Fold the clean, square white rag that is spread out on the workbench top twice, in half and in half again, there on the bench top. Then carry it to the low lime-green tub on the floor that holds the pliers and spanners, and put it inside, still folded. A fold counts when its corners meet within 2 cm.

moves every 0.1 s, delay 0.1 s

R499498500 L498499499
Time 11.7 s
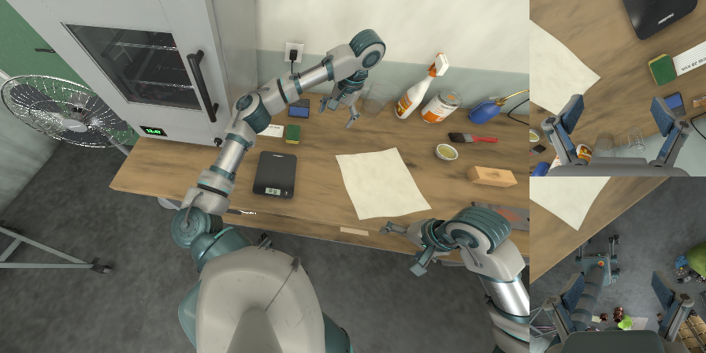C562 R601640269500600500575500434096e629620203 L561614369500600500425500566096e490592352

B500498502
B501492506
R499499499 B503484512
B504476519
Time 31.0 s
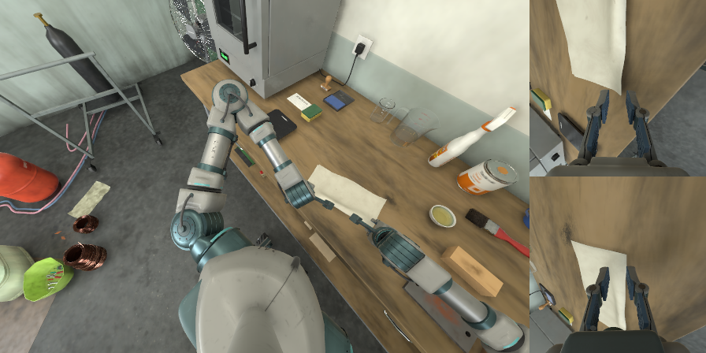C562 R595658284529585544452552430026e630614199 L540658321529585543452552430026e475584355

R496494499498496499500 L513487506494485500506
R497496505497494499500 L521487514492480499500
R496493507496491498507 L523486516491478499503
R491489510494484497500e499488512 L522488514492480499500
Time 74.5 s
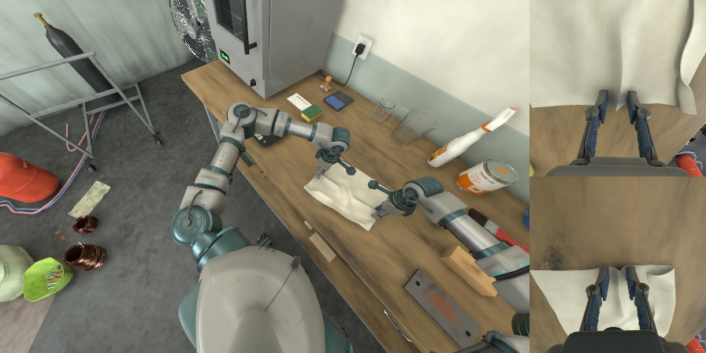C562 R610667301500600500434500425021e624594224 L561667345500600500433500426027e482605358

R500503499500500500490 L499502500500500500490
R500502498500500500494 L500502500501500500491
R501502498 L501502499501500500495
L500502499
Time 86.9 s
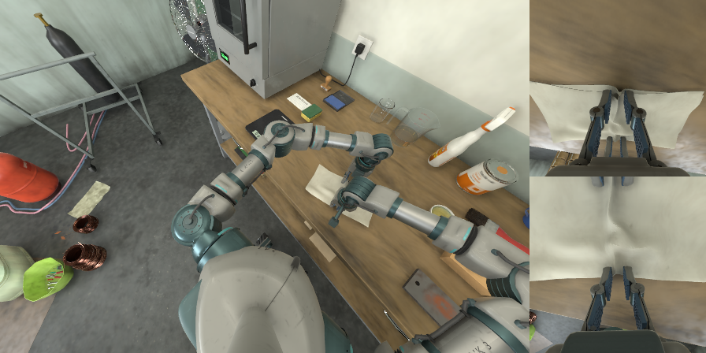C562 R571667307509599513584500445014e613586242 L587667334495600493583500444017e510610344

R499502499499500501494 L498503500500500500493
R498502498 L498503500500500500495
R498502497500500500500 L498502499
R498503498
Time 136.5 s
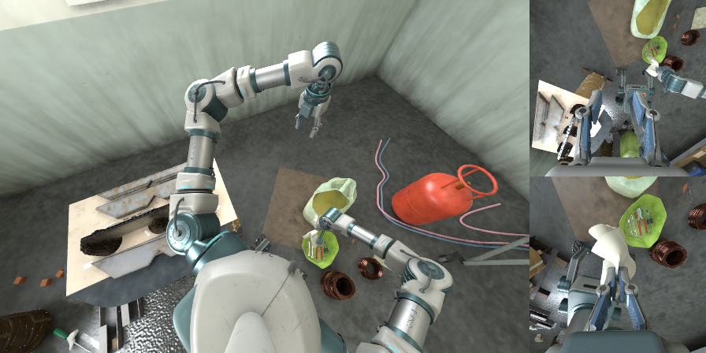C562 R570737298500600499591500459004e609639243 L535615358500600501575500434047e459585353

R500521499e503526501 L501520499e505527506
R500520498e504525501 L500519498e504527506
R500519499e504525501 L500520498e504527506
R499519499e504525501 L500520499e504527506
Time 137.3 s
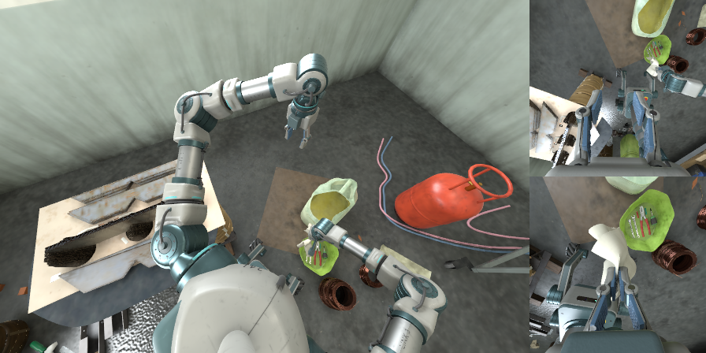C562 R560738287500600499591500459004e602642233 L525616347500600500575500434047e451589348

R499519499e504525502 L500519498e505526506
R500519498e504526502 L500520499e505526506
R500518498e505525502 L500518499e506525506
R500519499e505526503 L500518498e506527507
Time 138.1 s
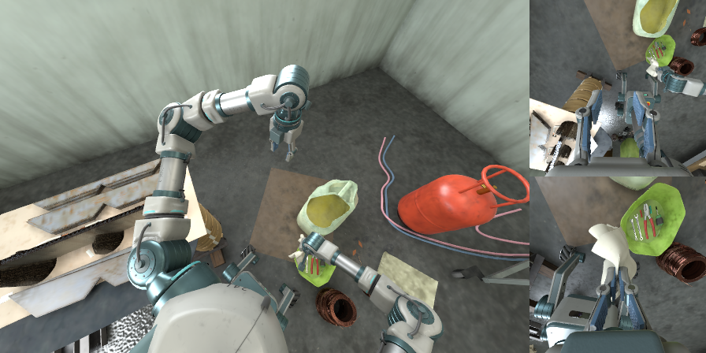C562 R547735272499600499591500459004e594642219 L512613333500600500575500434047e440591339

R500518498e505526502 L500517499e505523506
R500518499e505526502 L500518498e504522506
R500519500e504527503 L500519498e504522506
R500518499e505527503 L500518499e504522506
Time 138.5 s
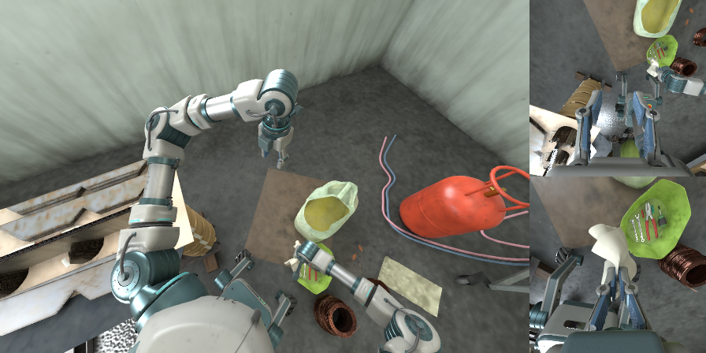C562 R540733264499600499591500459004e590642212 L505611325500600500575500434047e434589333

R500518500e505527502 L500518499e504522506
R500519500e504528502 L499518498e503522506
R501518500e504526502 L499517498e503521506
R501516500e505525502 L500516498e504520506
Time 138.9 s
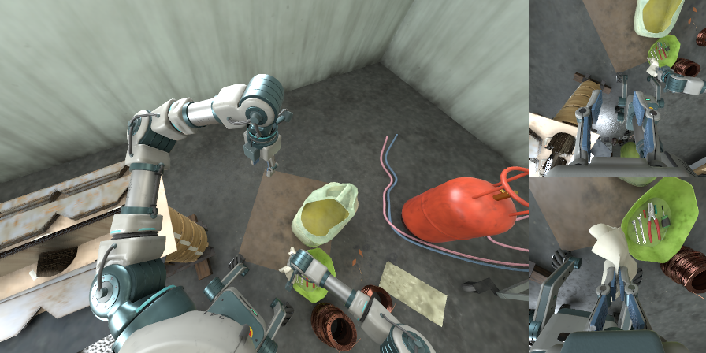C562 R532729255499600499591500459004e584641204 L497607316500600500575500434047e426586327

R500515500501500499500e505526502 L500514498e504520506
R501513500e506525502 L499512497e505519506
R501508501e505520501 L499508498e504515504
R501504501e502513500 L499503498501500500500e503509503
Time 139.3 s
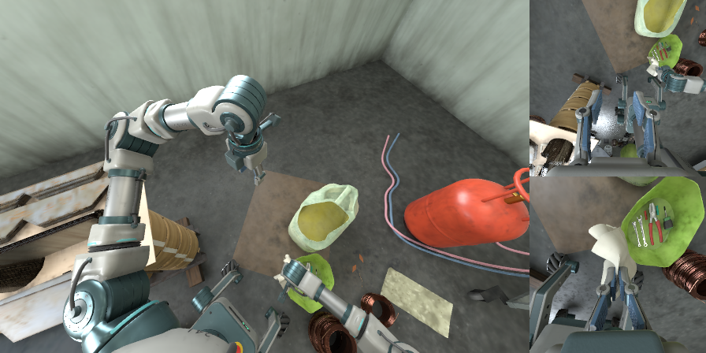C562 R525723246500600499591500459004e579639196 L489601307500600500575500434048e419581321

R500500500501500499500e500506500 L499499497501500499500
R500499499
L500500499
hold
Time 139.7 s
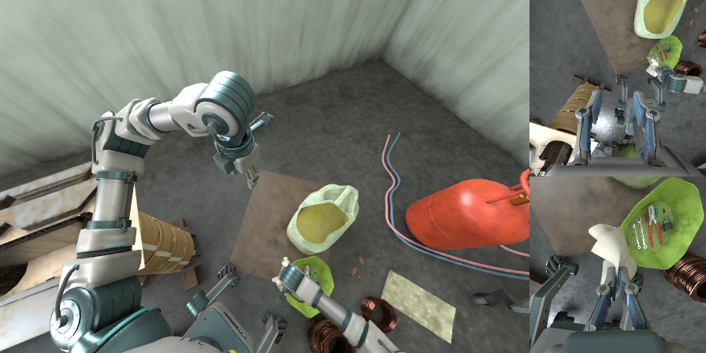C562 R523720245501600500591499459004e578638193 L487598304501600501575500434047e417579319

hold
hold
hold
hold
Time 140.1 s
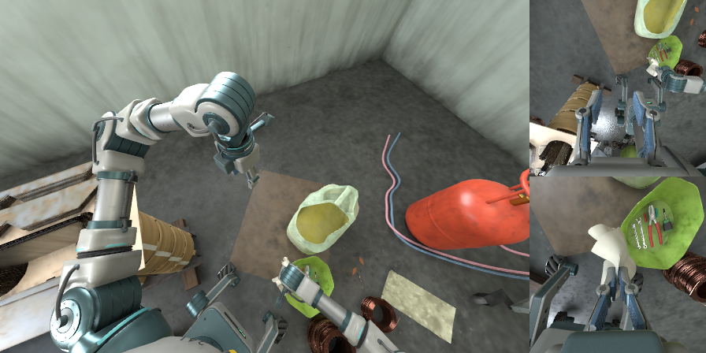C562 R523720244501600500591499459004e577638193 L487598304501600501575500434047e417579319

hold
hold
hold
hold
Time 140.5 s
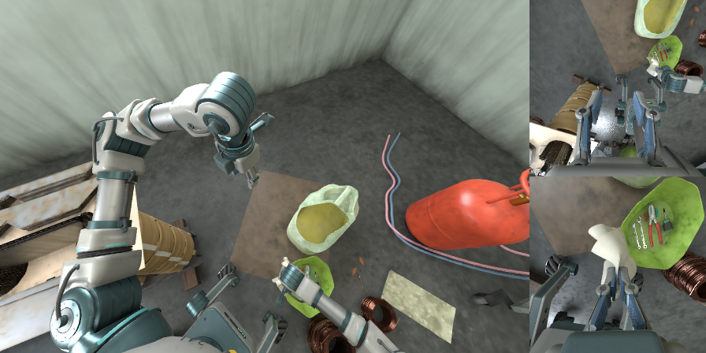C562 R523720244501600500591499459004e577638193 L487598304501600501575500434047e417579319

R499500500
R495507503
R490516506
R483521509
R479524510
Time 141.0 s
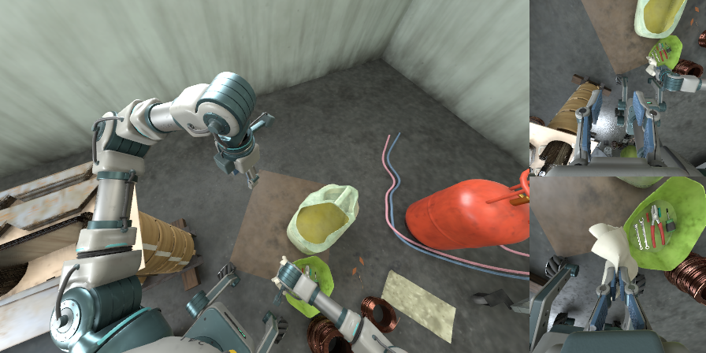C562 R521724246501600500591499459004e575641195 L487598304500600501575500434047e417579319

R479527509
R482531507500499501500
R488534505
R495535503501500500500
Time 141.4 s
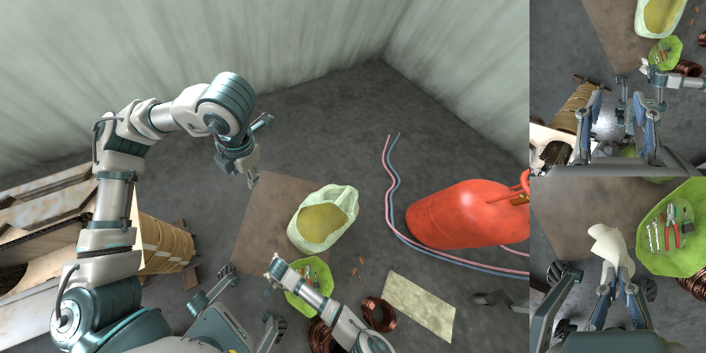C562 R512737250500600499591499459004e565649201 L487598304500600501575500434047e417579319

R504535499
R512533495
R521525491
R528518487
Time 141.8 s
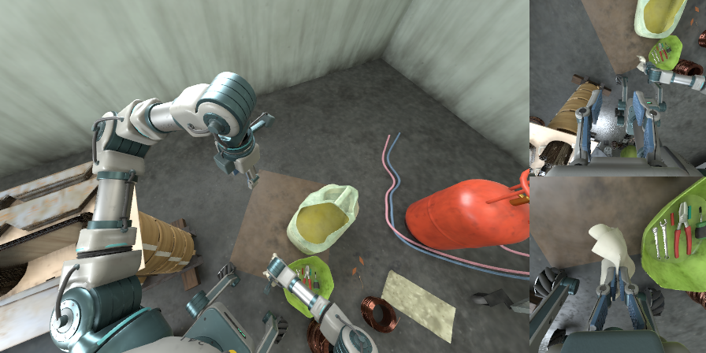C562 R513753250500600499591499459004e559656200 L487598304500600501575500434047e417579319

R531513486
R532512486
R533513485
R532515484
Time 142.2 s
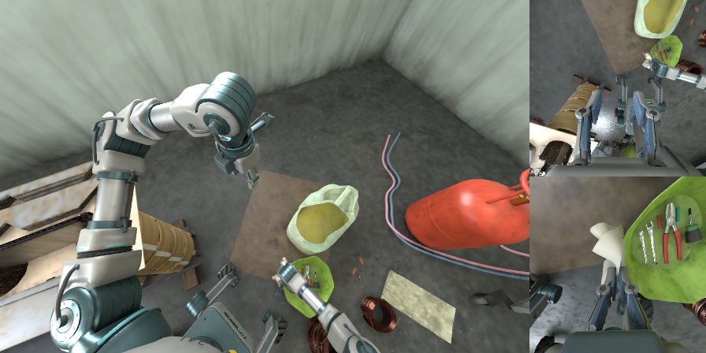C562 R526761245500600500591500459004e563656194 L487598304501600501575500434047e417579319

R531517484
R529519485
R528521486
R526522487
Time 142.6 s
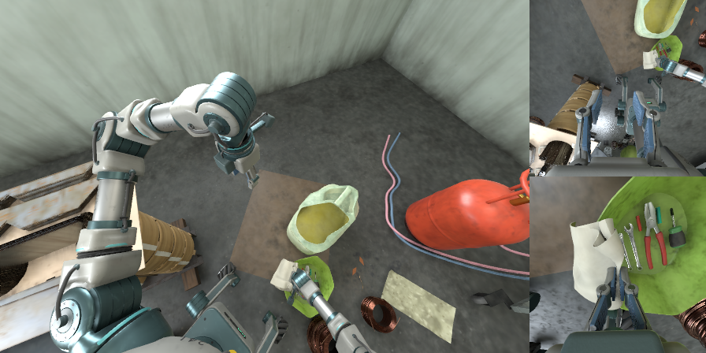C562 R540769238500600500591500459004e566657188 L487598304500600501575500434047e417579319

R525523488
R525523488
R526522488
R527521488
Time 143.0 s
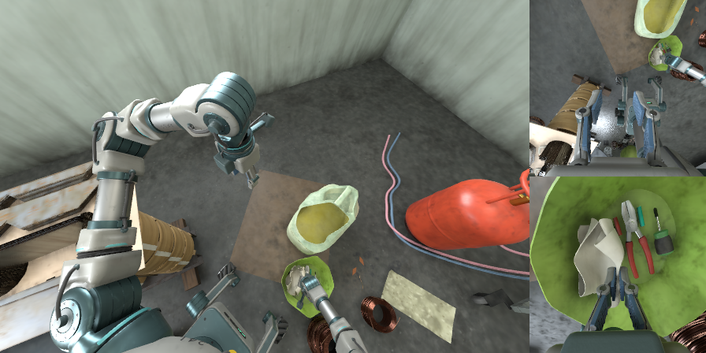C562 R552780233500600499591500459004e562661186 L487598304500600501575500434047e417579319

R526518488
R523515489
R520511491
R515507493
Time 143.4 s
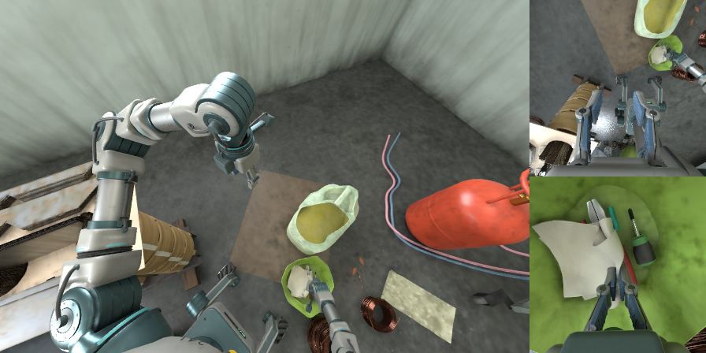C562 R563789228500600500591500459004e556666186 L487598304500600501575500434047e417579319

R508502496
R501499498
hold
hold
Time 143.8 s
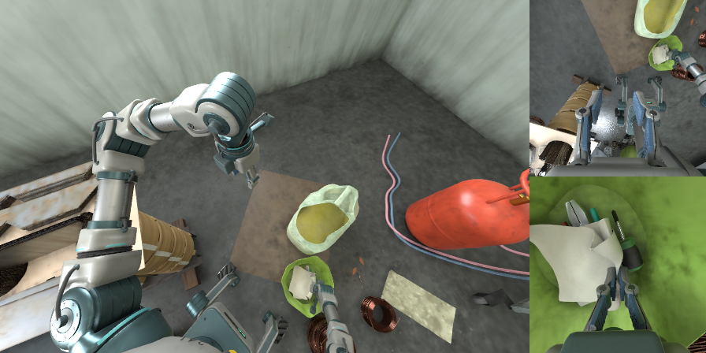C562 R568792226500600500591500459004e551669187 L487598304500600501575500434047e417579319

R499497499
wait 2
R500495498500499500500
R501493496500498500500
R503492495500497500500
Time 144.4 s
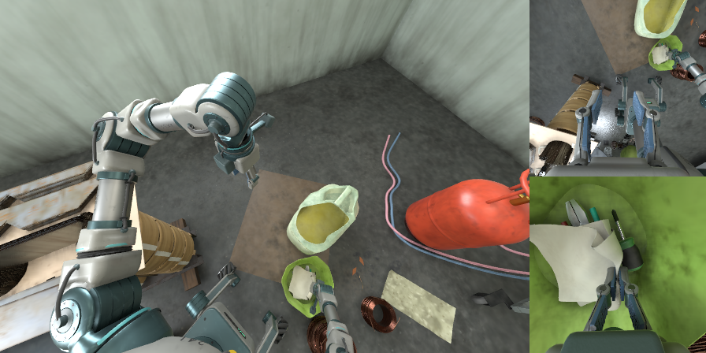C562 R567792226500600500592500460004e551669187 L487598304500600501575500434047e417579319

R503491495500496500500
R504491494500495500500
R504492493500495500500
R505494493500495500500
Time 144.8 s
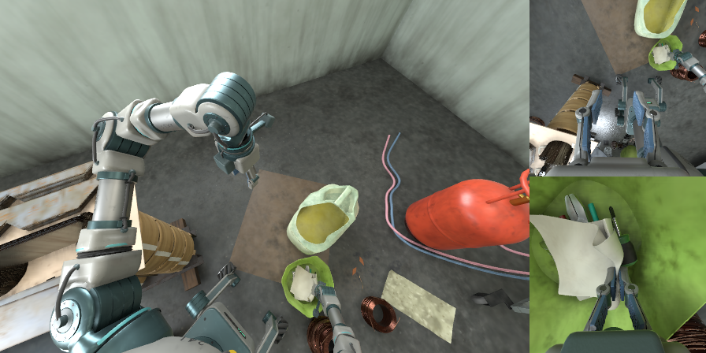C562 R569789224500600500594500465004e557666184 L487598304500600501575500434047e417579319

R504495494500495500500
R502496496500496500500
R501497498
hold
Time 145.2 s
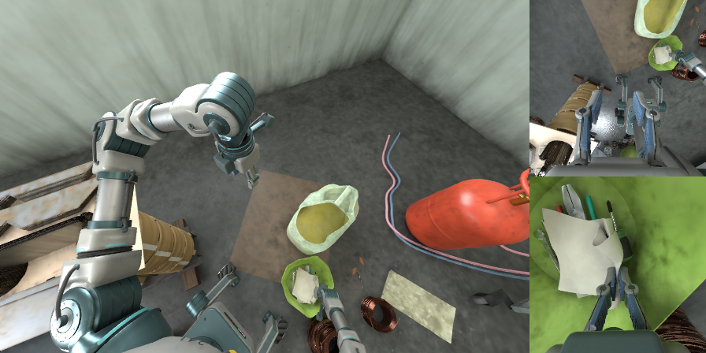C562 R571788222500600500596500472004e560665182 L487598304500600501575500434047e417579319

hold
hold
hold
hold
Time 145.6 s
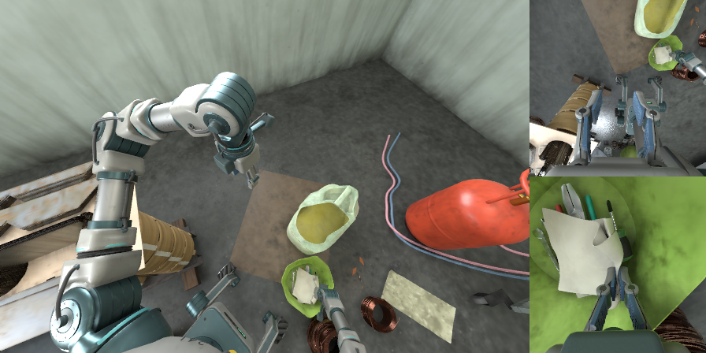C562 R571788222500600500596500472004e560665182 L487598304500600501575500434047e417579319

R498497500
hold
hold
hold
hold
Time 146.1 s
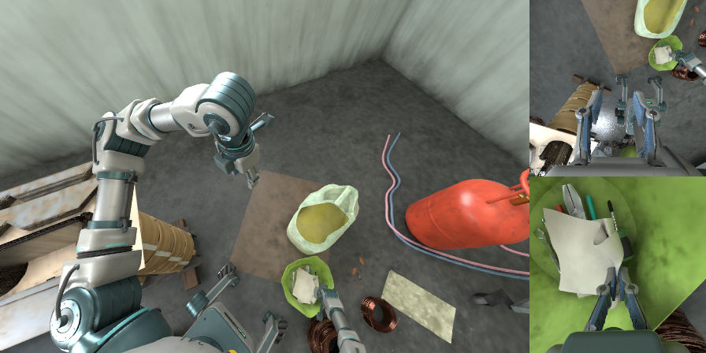C562 R571788222500600500596500472004e560665182 L487598304500600501575500434047e417579319

R499495500
R497488501500501500500
R495479502500502500500
R493469503501503500500
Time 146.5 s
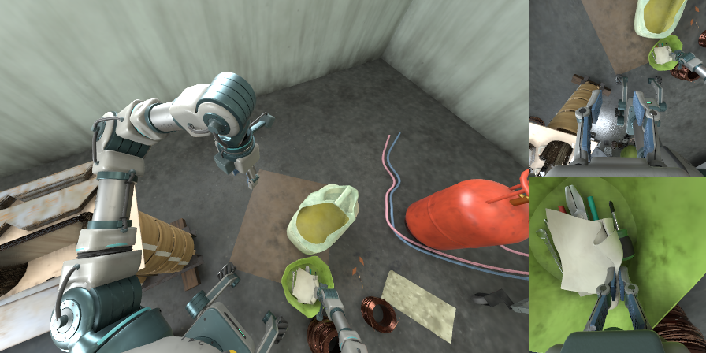C562 R570786222500600499596500472004e562663181 L487598304500600501575500434047e417579319

R491463503500504500500
R491459503500505500500
R492457504500505501500
R495456504500504501500
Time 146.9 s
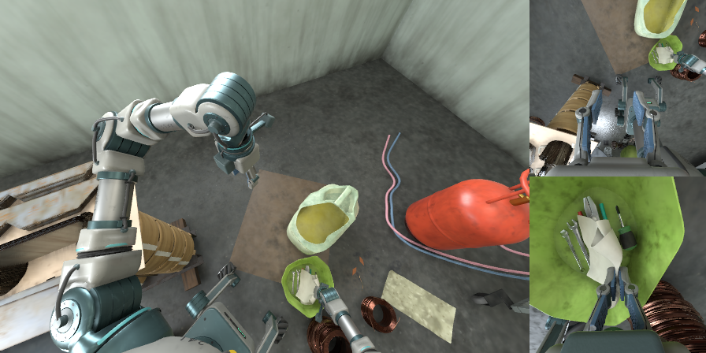C562 R567771224501600500594499466004e574653176 L487598304500600501575500434047e417579319

R497456503500503501500
R501455501500502501500
R506456499499502500500
R509458497
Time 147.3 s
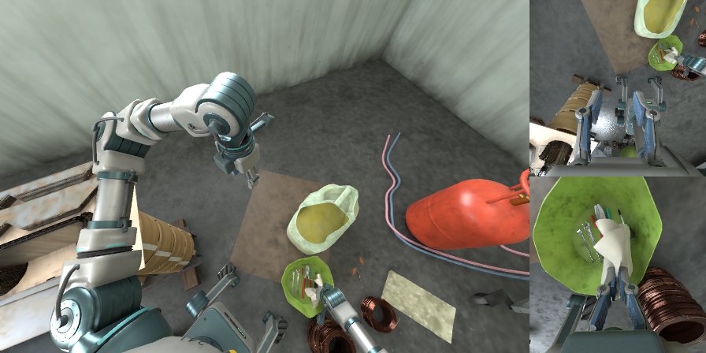C562 R566752225500600501592500461004e583642169 L487598304500600501575500434047e417579319

R513463494500501501500
R524475490500501501500
R534486486e507485487
R538495485e504489490
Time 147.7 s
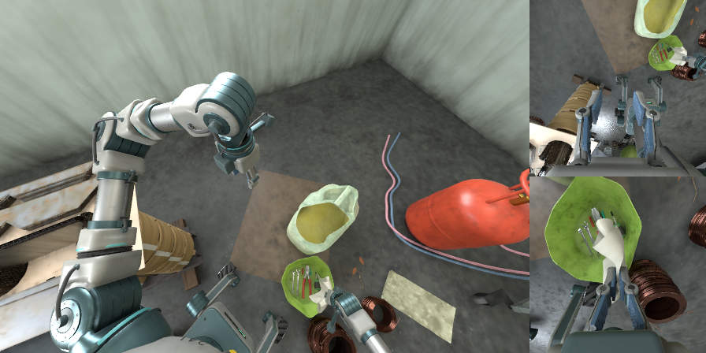C562 R573737223501600501591500459004e588632162 L487598304500600501575500434047e417579319

R538501486
R533510487
R526518489
R516520494
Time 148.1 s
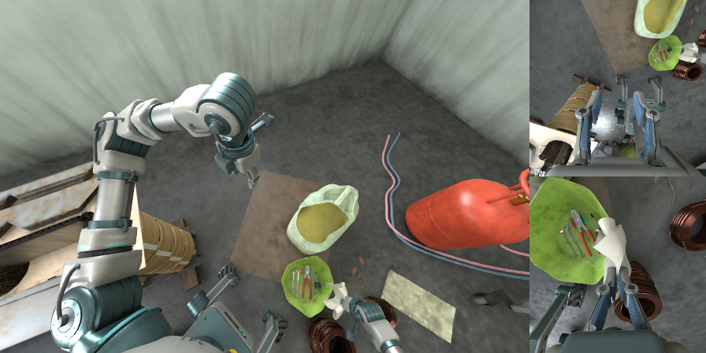C562 R589739217500600500591500459004e590630158 L487598304500600501575500434047e417579319

R507518498
R502510500
hold
hold
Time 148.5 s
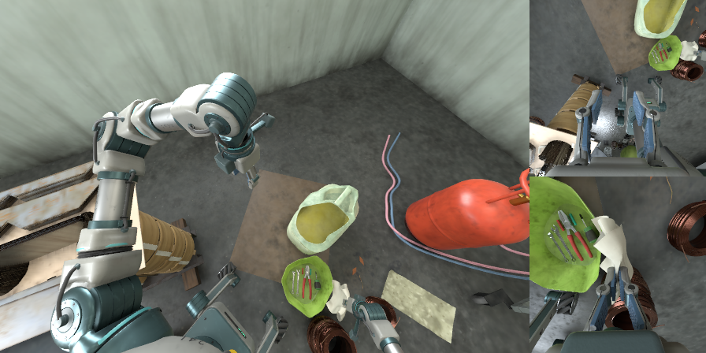C562 R594747215500600500591500459004e588634160 L487598304500600501575500434047e417579319

hold
hold
hold
hold
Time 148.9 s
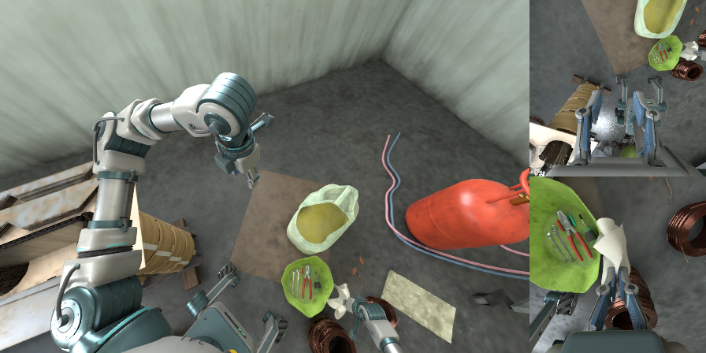C562 R594747216500600500591500459004e588634160 L487598304500600501575500434047e417579319

hold
hold
hold
hold
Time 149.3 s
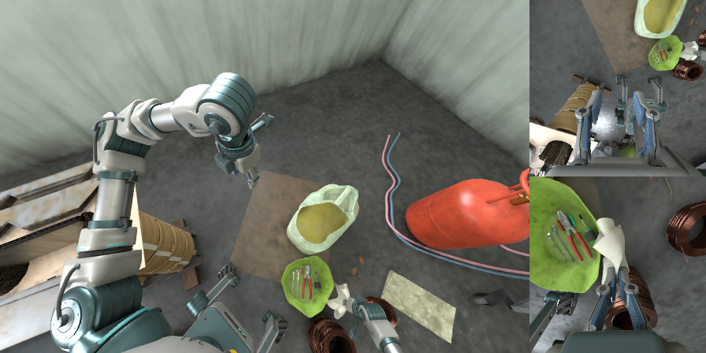C562 R594747216500600500591500459004e588634160 L487598304500600501575500434047e417579319

hold
hold
hold
hold
